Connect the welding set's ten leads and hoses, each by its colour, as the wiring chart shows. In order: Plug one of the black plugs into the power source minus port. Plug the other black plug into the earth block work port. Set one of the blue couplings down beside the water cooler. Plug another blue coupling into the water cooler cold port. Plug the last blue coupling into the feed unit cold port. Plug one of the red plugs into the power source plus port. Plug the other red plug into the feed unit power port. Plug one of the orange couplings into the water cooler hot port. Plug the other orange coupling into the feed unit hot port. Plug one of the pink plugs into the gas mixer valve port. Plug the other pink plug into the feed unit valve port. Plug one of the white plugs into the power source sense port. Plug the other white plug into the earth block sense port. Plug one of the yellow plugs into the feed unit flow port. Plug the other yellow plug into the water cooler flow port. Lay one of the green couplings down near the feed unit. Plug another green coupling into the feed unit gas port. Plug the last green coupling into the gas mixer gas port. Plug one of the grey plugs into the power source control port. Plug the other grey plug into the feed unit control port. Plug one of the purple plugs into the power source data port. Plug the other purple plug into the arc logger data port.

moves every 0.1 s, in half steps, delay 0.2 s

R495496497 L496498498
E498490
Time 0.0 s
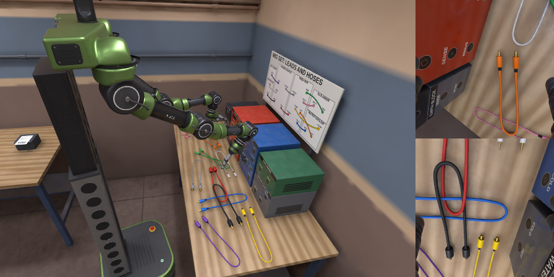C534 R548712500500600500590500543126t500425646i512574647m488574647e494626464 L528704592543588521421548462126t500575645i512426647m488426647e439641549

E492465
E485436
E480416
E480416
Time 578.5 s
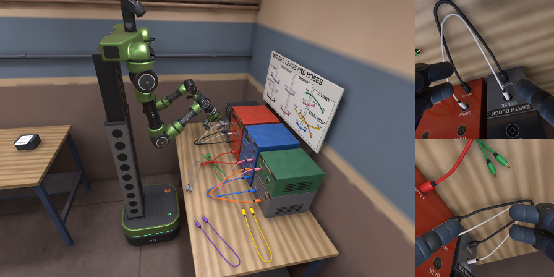C534 R519697570502598521401500512047t500468631i512532632m488532633e435687526 L495699648526596491532500595060t500539637i512462638m488462638e400688628

B500476500
B501468500
B501461500
B501455500
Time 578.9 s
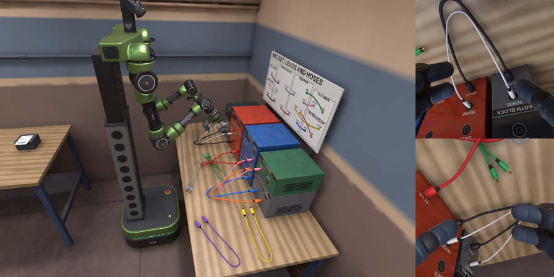C534 R520697563503598520401500512050t500466631i512533632m488533632e437687516 L496699641526596491532500595060t500539637i512462638m488462638e402688618

R498500498 B501449500
B501444500
B500440500
B501437500
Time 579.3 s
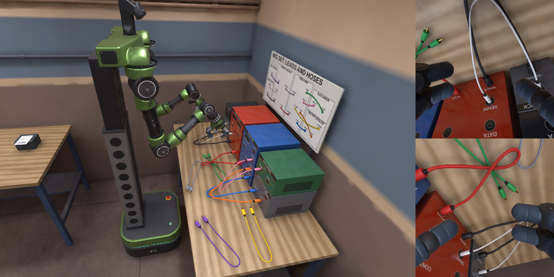C534 R525697542502598520401500512050t500466631i512533632m488533632e442687494 L501699620526596491532500595060t500539637i512462638m488462638e407688596

B501434500
B501432501
B501431501
B501431500
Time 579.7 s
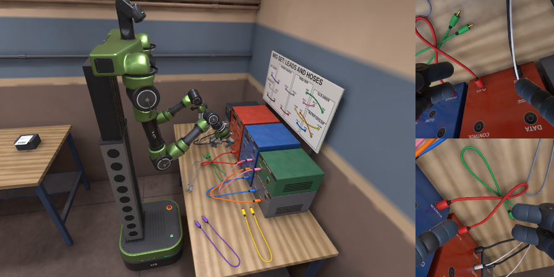C534 R531697514502598520401500512050t500466631i512533632m488533632e448687466 L507699592526596491532500595060t500539637i512462638m488462638e413688568

B501432500
B501434500
B501437500
B501441500
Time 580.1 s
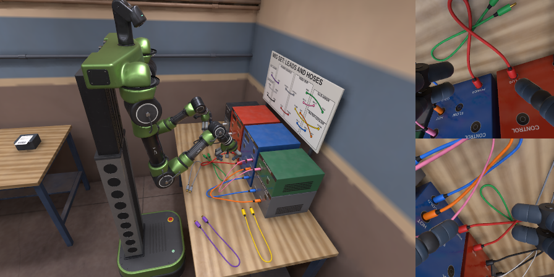C534 R537697484502598521401500512050t500466631i512533632m488533632e454687437 L513699562526596491531500595060t500539637i512462638m488462638e419688539

B501445500
B501450500
B501456500
B500463500
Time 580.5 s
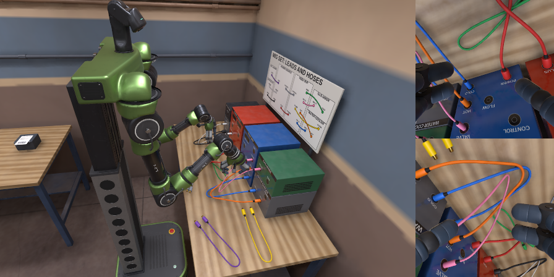C534 R543697459502598521401500512050t500466631i512533632m488533632e460687413 L519699537526596491531500595060t500539637i512462638m488462638e425688515

B500470500
B500477500
B500484500
B500492500
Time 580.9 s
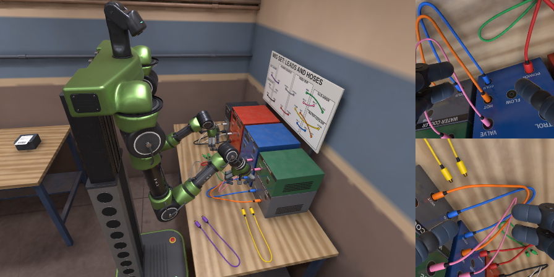C534 R546697444502598521401500512050t500466631i512533632m488533632e463687399 L522699522526596491531500595060t500539637i512462638m488462638e428688501

hold
hold
hold
hold
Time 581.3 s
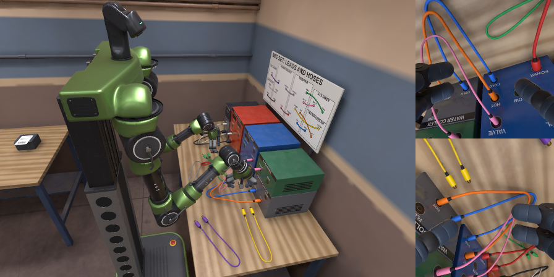C534 R547697441502598521401500512050t500466631i512533632m488533632e463687397 L523699519526596491531500595060t500539637i512462638m488462638e428688499

hold
hold
R502506500500498500500
R506516502t500501500i500499500m500499500
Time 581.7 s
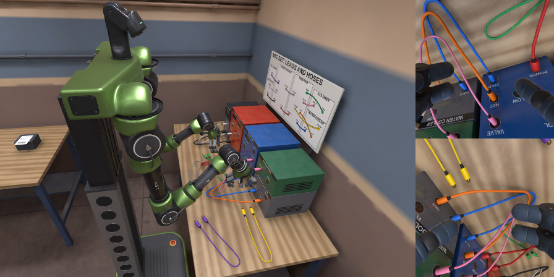C534 R547697442502598521401500512050t500466631i512533632m488533632e463687397 L523699520526596491531500595060t500539637i512462638m488462638e428688499

R512534505500494500500t500501499i500499499m500499499
R518554507498490500500t500501500i500499500m500499500
R524572507498486500500t500503499i500498499m500498499
R530586509498484500500t500502499
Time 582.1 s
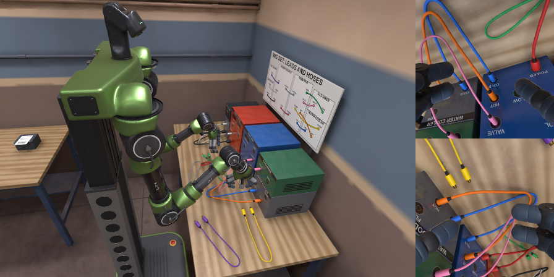C534 R548700442502598520400500510049t500467631i512532631m488532632e463687397 L523699520526596491531500595060t500539637i512462638m488462638e428688499

R535592510498484498500t500502499
R537594512498484498500i500498499m500498499
R537596512498484498500
R535596512498484498500i500499500m500499500
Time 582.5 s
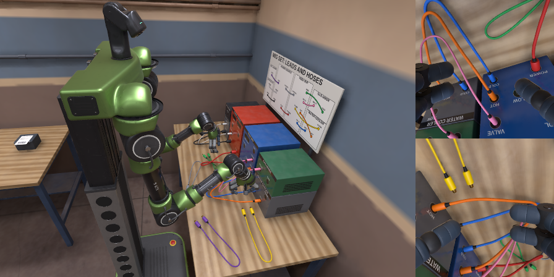C534 R553714444500598519400500501045t500469630i512531631m488531631e463687397 L523699520526596491531500595060t500539637i512462638m488462638e428688499

R531596513498484498500t500503499i500498500m500498500
R525598513498486498500t500501500i500500501m500500501
R519600513498490498500t500503499i500498500m500498500
R515600513498492498500t500500501i500499500m500499500
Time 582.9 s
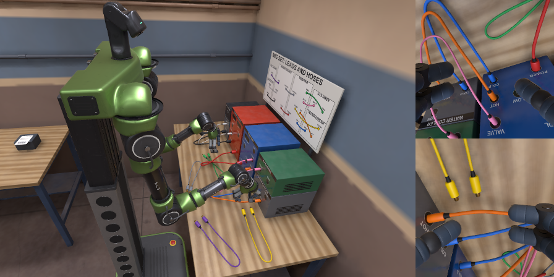C534 R559729446498598517400500492042t500470629i512529630m488529630e466687398 L523699520526596491531500595060t500539637i512462638m488462638e428688499

R511594514i500499500
R509582512t500500501
R504564508
R502544504
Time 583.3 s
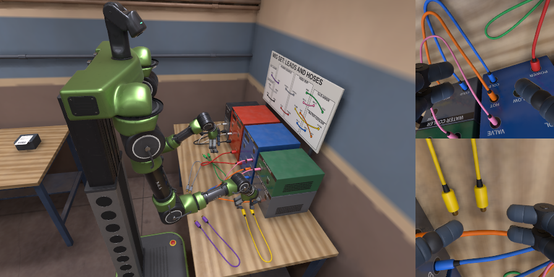C534 R562745448498599516401500487041t500471630i512528631m488528631e468686399 L523699520526596491531500595060t500539637i512462638m488462638e428688499

R500524502
hold
hold
hold
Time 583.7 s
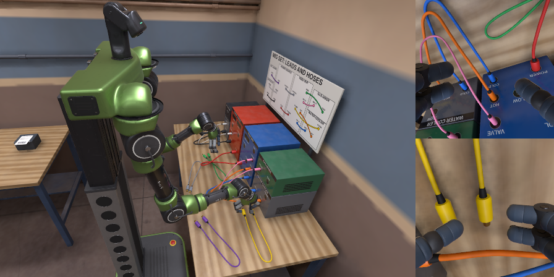C534 R562753449498599516401500487040t500471630i512528631m488528631e469686400 L523699520526596491531500595060t500539637i512462638m488462638e428688499

hold
R498502498i500499500m500499500
R498506500
R498508500498498500500t500502499
R498510502t500505498i500497499m500497499
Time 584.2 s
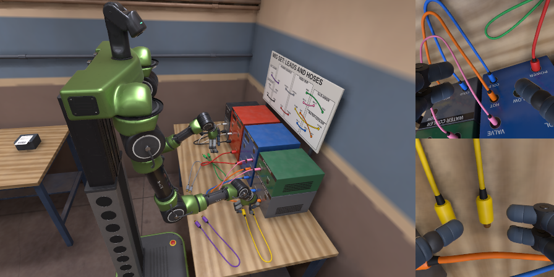C534 R562753449498599516401500487040t500471630i512528631m488528631e469686400 L523699520526596491531500595060t500539637i512462638m488462638e428688499

R498510504t500502499i500499500m500499500
R498512504t500504499i500497499m500497499
R498512504t500500501i500499500m500499500
R496512504t500504499i500497499m500497499
